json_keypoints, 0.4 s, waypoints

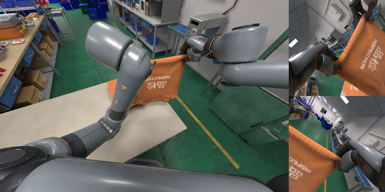R 541 -135 442, 38 11 -92, 88 24 40, 4, tips 14 38 122, 24 57 124, 6 60 126, -13 50 121. L 487 80 443, 39 14 -91, -91 24 -35, 3, tips 18 -35 123, 24 -55 126, 6 -55 126, -13 -48 121. Base. Head 5 52. Camera 126 6 681, 61 5 -79, 9 -100 0
{"right": {"points": [495.1, -148.7, 551.6, 530.9, -138.2, 436.9, 551.8, -132.5, 446.4], "thumb": [14.4, 38.3, 122.0], "index": [24.4, 57.3, 124.4], "middle": [5.6, 59.5, 125.7], "ring": [-12.9, 50.5, 120.9]}, "left": {"points": [440.3, 63.6, 552.0, 476.7, 83.2, 438.7, 497.4, 77.7, 446.8], "thumb": [18.1, -35.4, 123.4], "index": [24.1, -54.9, 126.1], "middle": [5.6, -54.7, 125.6], "ring": [-12.7, -48.2, 121.0]}, "base": [0.0, 0.0, 0.000], "head": [0.088, 0.909]}

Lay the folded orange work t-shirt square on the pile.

{"right": {"points": [494.2, -149.7, 551.4, 531.7, -138.8, 437.5, 549.4, -133.9, 445.5], "thumb": [20.6, 63.8, 110.7], "index": [22.6, 40.8, 117.7], "middle": [5.6, 47.8, 120.2], "ring": [-13.0, 50.3, 120.8]}, "left": {"points": [440.1, 63.4, 552.5, 477.9, 82.8, 439.8, 496.0, 78.0, 446.8], "thumb": [21.0, -65.2, 110.1], "index": [22.2, -33.8, 116.5], "middle": [5.6, -42.5, 119.4], "ring": [-12.9, -47.9, 120.8]}, "base": [0.0, 0.0, 0.162], "head": [0.086, 0.908]}
